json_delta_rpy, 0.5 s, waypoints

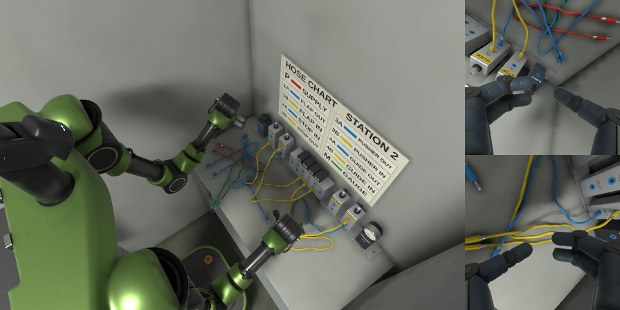R 495 -156 123, 50 0 -86, 80 -39 47, 23, tips 0 -21 130, 12 19 130, -12 19 131. L 573 333 243, 39 0 -92, -46 87 -19, 25, tips 0 22 130, 12 -20 131, -12 -20 131. Base. Camera 212 -380 1277, 22 48 -85, 83 -54 -10

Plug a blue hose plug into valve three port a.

{"right": {"position": {"x": -34.1, "y": 3.6, "z": -47.1}, "rotation": {"roll": 5.7, "pitch": 19.8, "yaw": -25.9}, "thumb": {"thumb_x": 0.0, "thumb_y": 0.3, "thumb_z": -0.1}, "index": {"index_x": 0.0, "index_y": -0.6, "index_z": -0.1}, "middle": {"middle_x": 0.0, "middle_y": -0.3, "middle_z": -0.1}}, "left": {"position": {"x": -0.1, "y": 0.2, "z": -0.1}, "thumb": {"thumb_x": 0.0, "thumb_y": 0.1, "thumb_z": -0.1}, "index": {"index_x": 0.0, "index_y": -0.1, "index_z": -0.1}, "middle": {"middle_x": 0.0, "middle_y": -0.1, "middle_z": -0.1}}, "base": {"forward": -0.1, "left": 0.0, "turn_left": 0.0}}
